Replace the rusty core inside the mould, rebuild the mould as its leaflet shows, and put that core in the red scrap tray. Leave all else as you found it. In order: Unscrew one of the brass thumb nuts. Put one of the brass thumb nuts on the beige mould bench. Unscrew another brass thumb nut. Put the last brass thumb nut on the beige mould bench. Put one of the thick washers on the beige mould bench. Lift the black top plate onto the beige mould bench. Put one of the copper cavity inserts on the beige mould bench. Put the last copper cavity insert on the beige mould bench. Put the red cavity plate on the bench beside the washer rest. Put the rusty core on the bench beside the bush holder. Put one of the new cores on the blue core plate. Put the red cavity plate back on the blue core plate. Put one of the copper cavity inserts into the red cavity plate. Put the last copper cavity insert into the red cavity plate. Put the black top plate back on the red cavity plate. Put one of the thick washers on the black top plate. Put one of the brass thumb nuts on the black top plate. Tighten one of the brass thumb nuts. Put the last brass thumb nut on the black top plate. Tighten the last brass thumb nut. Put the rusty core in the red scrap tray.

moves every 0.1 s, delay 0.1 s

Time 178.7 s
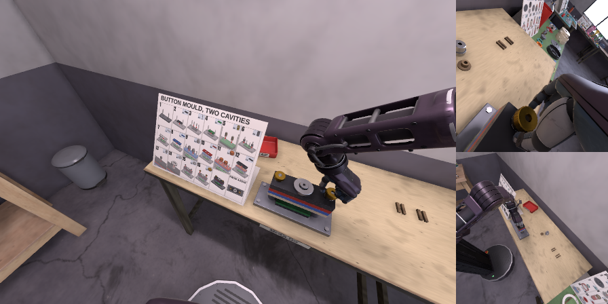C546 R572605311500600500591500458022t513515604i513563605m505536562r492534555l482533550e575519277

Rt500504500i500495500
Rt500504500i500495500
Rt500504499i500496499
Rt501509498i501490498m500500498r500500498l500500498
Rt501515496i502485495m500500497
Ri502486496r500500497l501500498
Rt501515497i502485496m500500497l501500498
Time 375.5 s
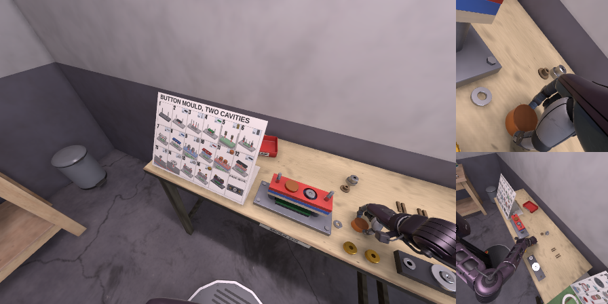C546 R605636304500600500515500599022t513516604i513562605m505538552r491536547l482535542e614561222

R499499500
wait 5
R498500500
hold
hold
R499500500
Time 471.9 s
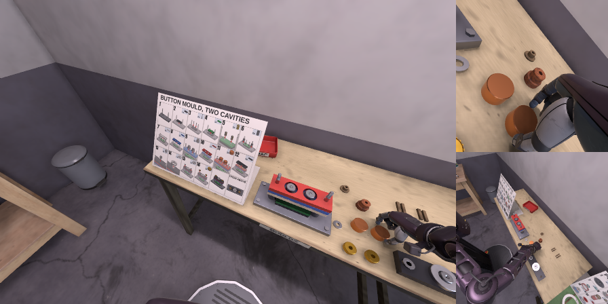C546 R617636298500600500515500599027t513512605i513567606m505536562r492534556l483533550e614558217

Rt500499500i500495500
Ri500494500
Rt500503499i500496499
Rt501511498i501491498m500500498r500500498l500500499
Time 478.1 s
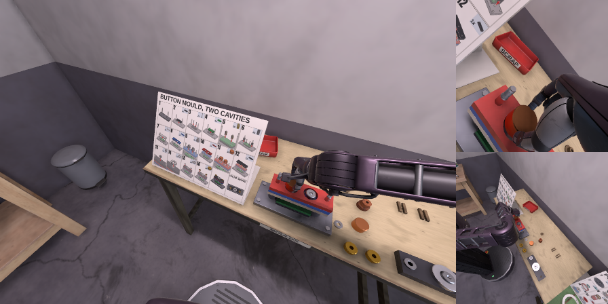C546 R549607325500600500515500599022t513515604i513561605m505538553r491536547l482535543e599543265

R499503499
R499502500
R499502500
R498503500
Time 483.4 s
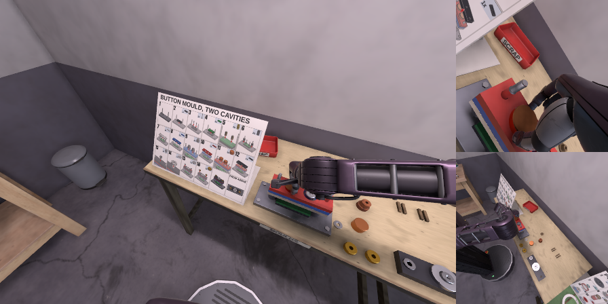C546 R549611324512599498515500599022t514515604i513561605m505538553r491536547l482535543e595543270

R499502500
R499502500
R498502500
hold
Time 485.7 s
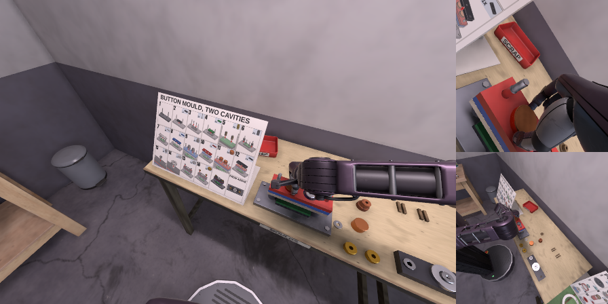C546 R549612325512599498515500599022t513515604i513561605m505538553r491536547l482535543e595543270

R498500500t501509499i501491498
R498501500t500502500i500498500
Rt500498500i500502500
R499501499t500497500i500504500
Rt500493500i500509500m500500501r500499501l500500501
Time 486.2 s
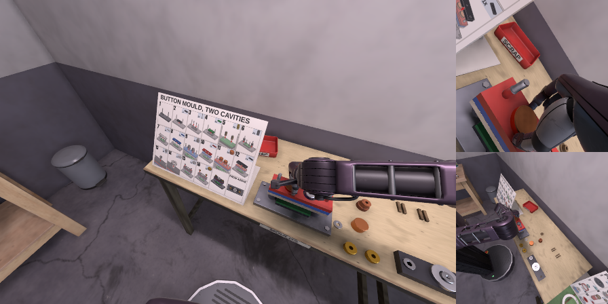C546 R549612325512599498515500599025t513513605i513563605m505538553r491536547l482535543e595543271

Rt500493500i500511500m500499505l501498502
Rt500496500i500510500m500500505r500499505l500499504
Rt500499500i500504500m500500505r500499504l500499503
Ri500499500m500500505
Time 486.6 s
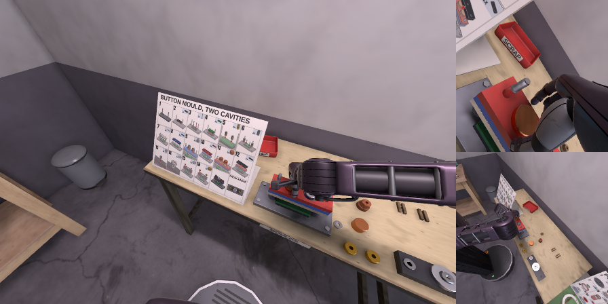C546 R549613324512599498515500599037t513506605i513574605m505537557r492534550l482533546e595543270

Rr500500502l500500503
Ri500498500
Rm500500501r500500502
Rr500500502
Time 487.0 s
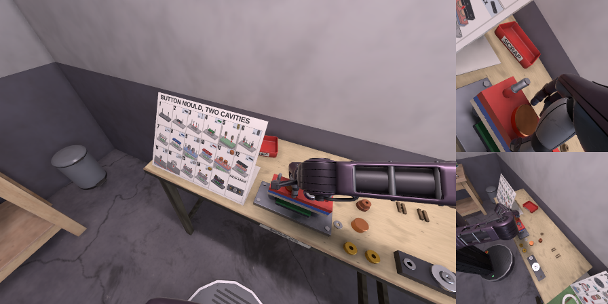C546 R549613324512599498515500599036t513506605i513572606m505537562r492534554l482533549e595543270

Rl501500501
R498495500r500500502
R498490500
R498482500
R499476499
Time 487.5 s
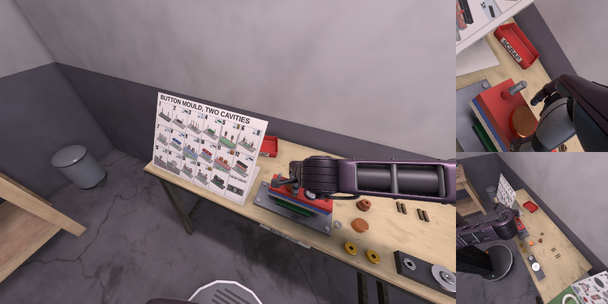C546 R549610324512599498515500599035t513506605i513572606m505537562r492534556l482533550e595542270

R507473496500500501500
R517473492
R532479487500500503500
R542486482501500503500
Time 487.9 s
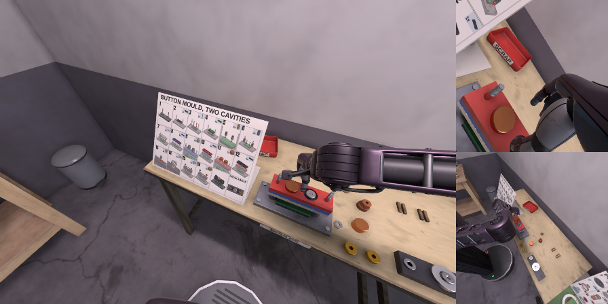C546 R553601323511599498515500599035t513506605i513572606m505537562r492534556l482533550e598537265

R549492479501500504500
R551495478501500504500e526507441
R551498479500500504500
R549501480500500503500
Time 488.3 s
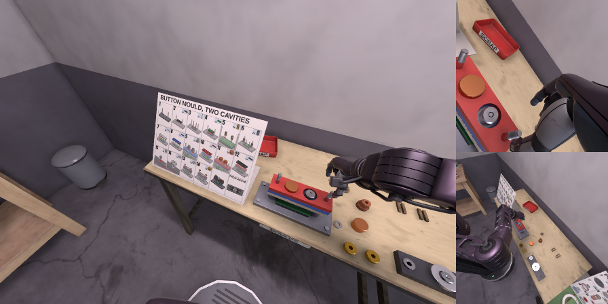C546 R571598315505600500515499599035t513506605i513572606m505537562r492534556l482533550e608538245

R547507482500500503500
R545515483500501503500
R542524485500501503500
R538531487
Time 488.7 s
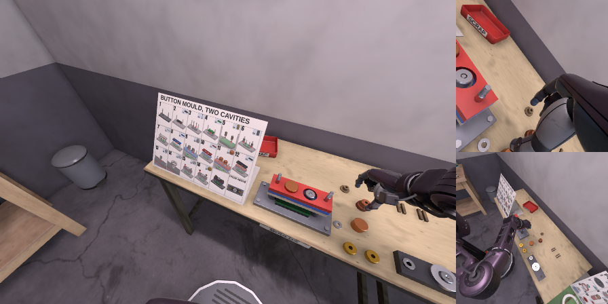C546 R590602308500600500515500599035t513506605i513572606m505537562r492534556l482533550e613544226

R533538489500500500500
R528544491
R520544494e501513498
R512542497
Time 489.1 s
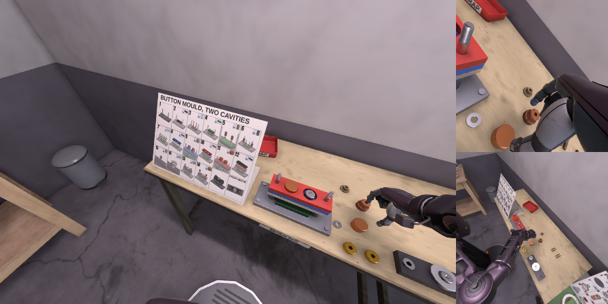C546 R602617304499600500515500599035t513506605i513572606m505537562r492534556l482533550e614551219

R505537499
R502532500
R500524501
R499517501
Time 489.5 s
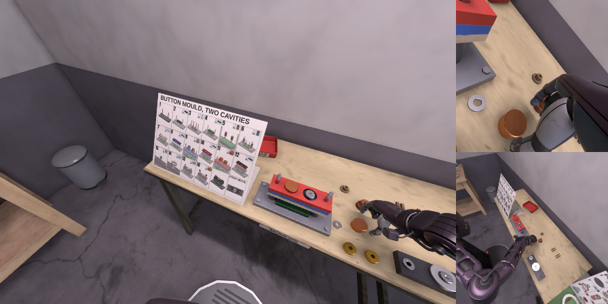C546 R605631304500600500515500599035t513506605i513572606m505537562r492534556l482533550e614556221

R498509501
hold
hold
hold
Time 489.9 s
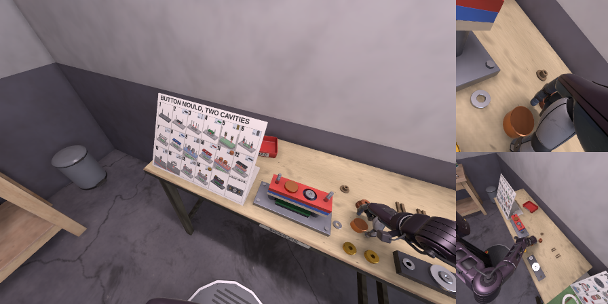C546 R604634304500600500515500599035t513506605i513572606m505537562r492534556l482533550e614558223

R500502500t500502500i500498500
R500504501t500507500i500493500m500500499r500500499l500500499
R499506501t500503500i500498500m500499500l500499500
R498506501t500499500i500502500m500500501r500499500
R498504501i500503500m500500501r500500501l500500501
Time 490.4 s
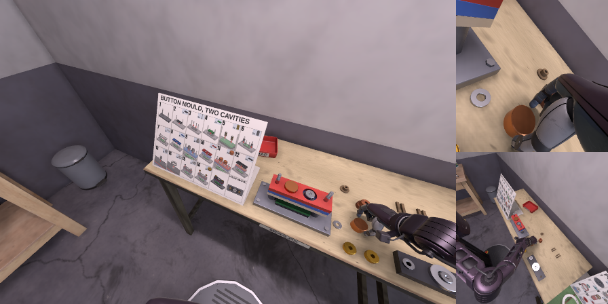C546 R605636304500600500516500599029t513511605i513567606m505537562r492534555l482533549e614559223

hold
hold
Rt500505500i500496500
hold
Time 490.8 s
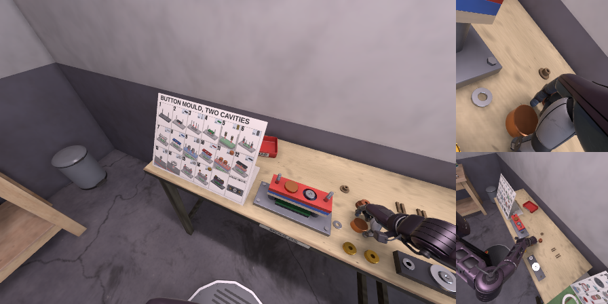C546 R605637304500600500515500599033t513508605i513570606m505537563r492534556l482533550e614559224

Rt500505500i500496500
Rt500504500i500495500
Rt500504500i500495500
Rt500499500i500494500
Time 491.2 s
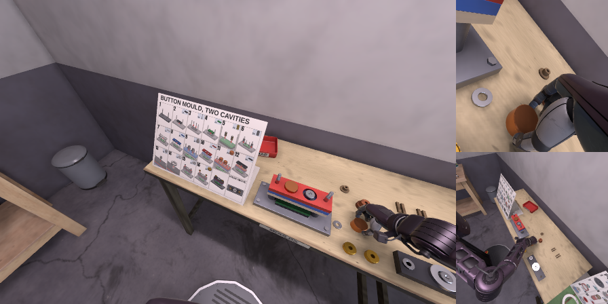C546 R605637304500600500515500599024t513514605i513564606m505537563r492534556l482533550e614559224

Rt500502499i500496499r500500499
Rt500509498i501491498m500500498r500500498l500500498
Rt501516497i502488497m500500497r500500497
Rt501517497i502486497l501500498
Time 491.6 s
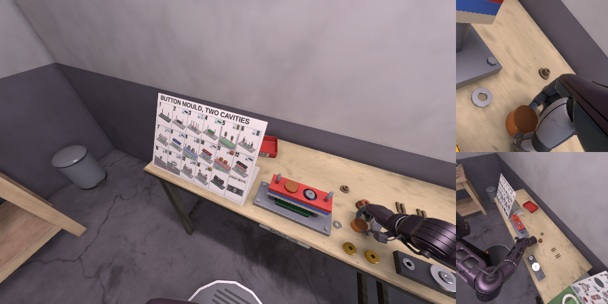C546 R605637304500600500515500599023t513514604i513562605m505537561r492534555l482533549e614559224

Ri501485497m500500497r500500498l501500498
Rr500500498
Rm500500497r500500498l500500498
Rr500500498l500500498
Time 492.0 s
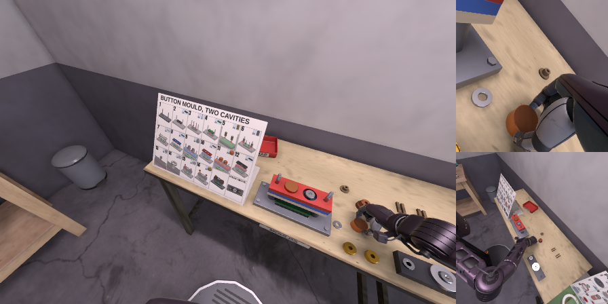C546 R605637304500600500515500599022t513515604i512561605m505537558r492534552l483533547e614559224

hold
Rm500500498r500500498l500500498
R499497500
R499493500
R498488500m500501498r500501498l500501499
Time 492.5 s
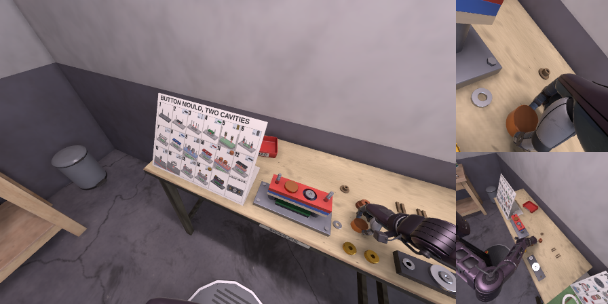C546 R605636304500600500515500599022t513515604i512561605m505537555r492534549l482533544e614559224

R498482500
R498476500
R498471499
R496466500
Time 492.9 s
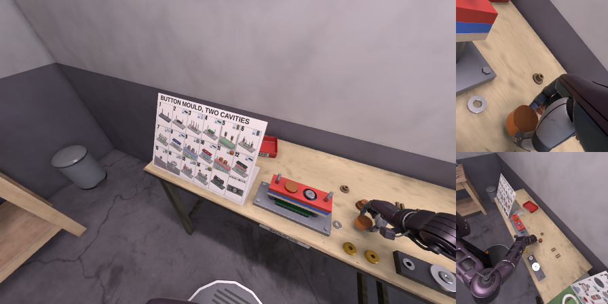C546 R604629305500600500515500599022t513515604i512561605m505538553r492535548l482534543e614557222

R492462502
R487458504
R482457505
R477459506
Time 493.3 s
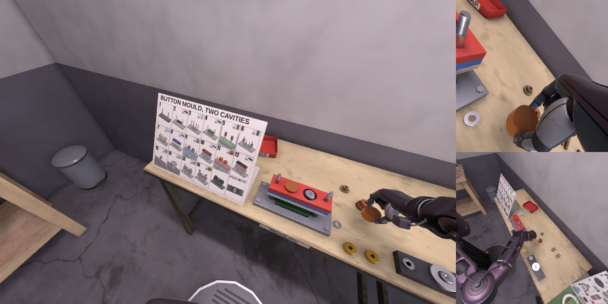C546 R601615305500600500515500599022t513515604i512561605m505538553r492535548l482534543e614552219

R472462508e498482510
R467467510
R462473511
R458480513
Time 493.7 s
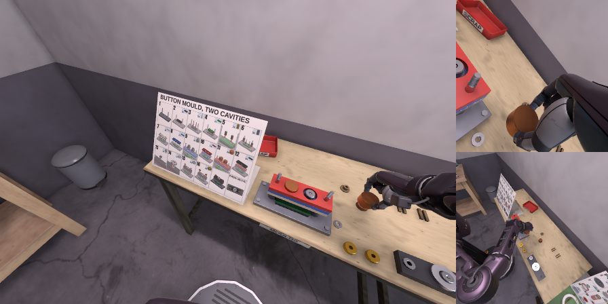C546 R591600308500600500516500599022t513515604i512561605m505538553r492535548l482534543e613545223

R454487514
R454493515
R455497515e489488539
R460503514
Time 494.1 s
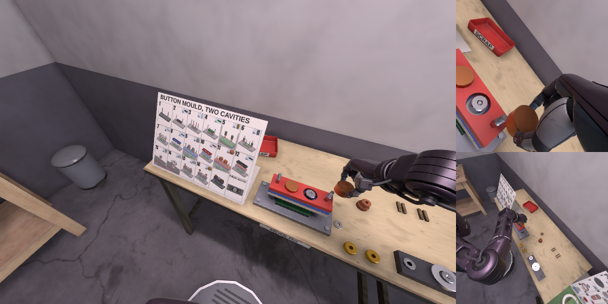C546 R574596314500600500516500599022t513515604i512561605m505538553r492535548l482534543e611540235

R467510511
R476516507
R485519504
R492518502
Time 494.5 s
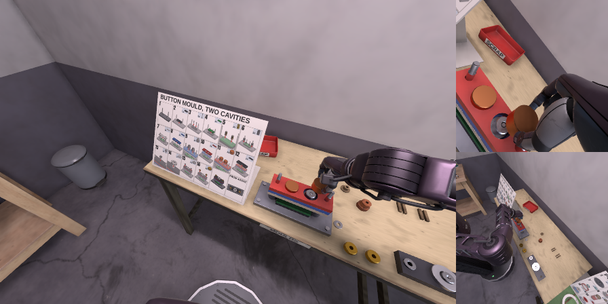C546 R563600318500600500516500599022t513515604i512561605m505538553r492535548l482534543e608539248

R496515501
R497509500
R498504499
hold
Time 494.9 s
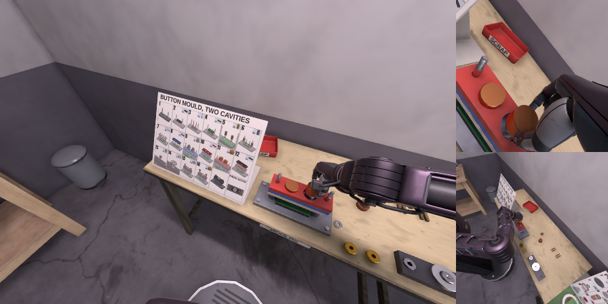C546 R562605318500600500515500599022t513515604i512561605m505538553r492535548l482534543e607543251

hold
R499499500
hold
Rt500516497r500501499l500501499
hold
R499501500
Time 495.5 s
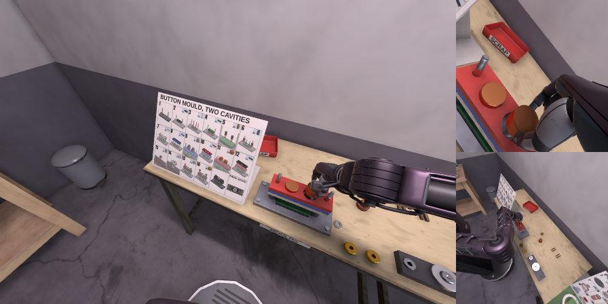C546 R562605318500600500515500599022t512515604i512561605m505538553r492535547l482535543e607543251

R499504500
R499506500
R499505500
R498505500
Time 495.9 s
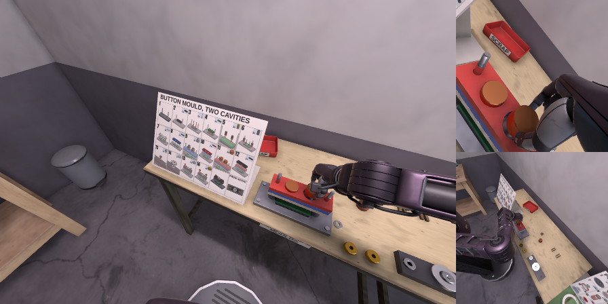C546 R562607318500600500515500599022t512515604i512561605m505538553r492535547l482535542e607544251

R498505500
hold
hold
hold
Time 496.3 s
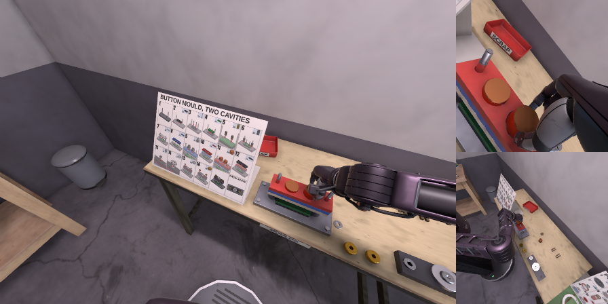C546 R562609319500600500515500599022t512515604i512561605m505538553r492535547l482535542e607545252

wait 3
R498500499
hold
R499501499
hold
R499501500
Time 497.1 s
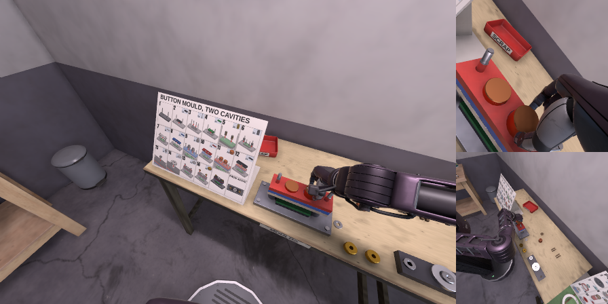C546 R562609318500600500515500599022t512515604i512561605m505538553r492535547l482535542e607545252

R499501500
R499501500
R499502500
R499502499
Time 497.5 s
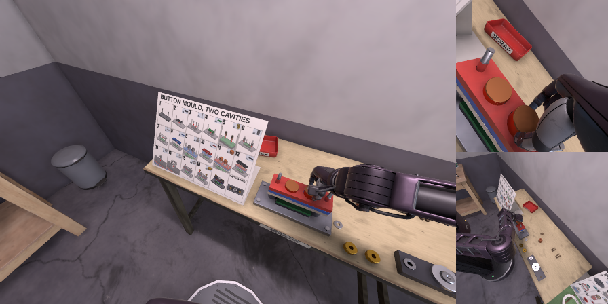C546 R562610318500600500515500599022t512515604i512561605m505538553r492535547l482535542e607546252

R499503499
R499503500
R499503500
R500503500
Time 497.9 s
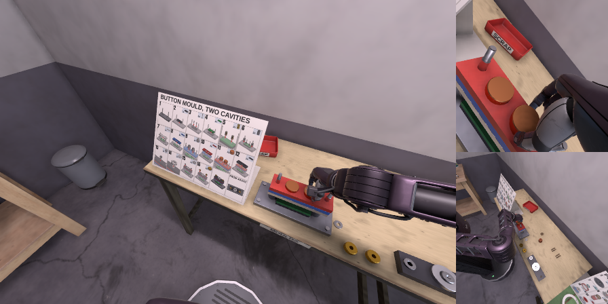C546 R561611318500600500515500599022t512515604i512562605m505538553r492535547l482535542e607546252

R499502500
R498502500
R498501500
R499501500
